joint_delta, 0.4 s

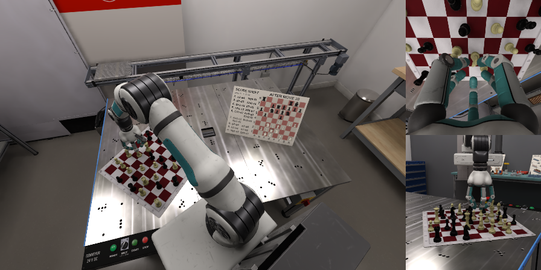R joints -11 51 84 0 45 -47, 665 115 109, 0 0 -100, 53 85 0, 34, tips 0 -25 147, 24 -7 147, 15 20 147, -15 20 146, -24 -8 147. Torso joints 762. Base. Camera 5 144 902, 50 -36 -78, -58 -81 0

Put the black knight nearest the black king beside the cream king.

R534623261498612554501t500500500i501500500m500500500r500500500l500500500 B500500500
